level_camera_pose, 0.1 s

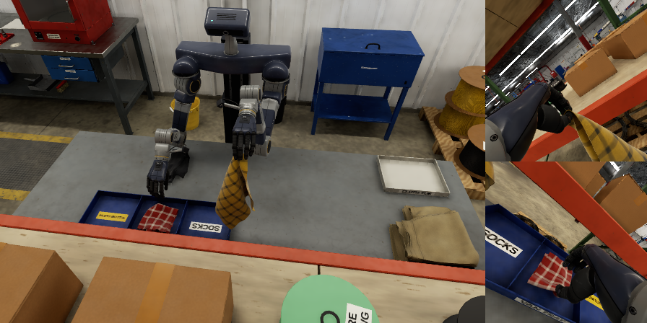R -359 1051 894, -3 98 -21, -14 -21 -97, 40, tips 15 20 124, 21 74 125, 4 75 125, -13 75 122, -28 77 109. L -27 732 777, -8 82 -56, 12 57 81, 0, tips 15 -42 122, 21 -56 125, 4 -58 124, -13 -54 122, -27 -55 110. Base. Camera 1183, -1 70 71, 100 2 0
R410763474497598479486479403040t500500500i500500500m500500500r500500500l500500500 L493683444492582444512557581000t500500500i500500500m500500500r500500500l500500500 B500500500

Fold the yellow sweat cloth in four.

L493683444493582443512557581000t502490496i499506497m500502499r500499500
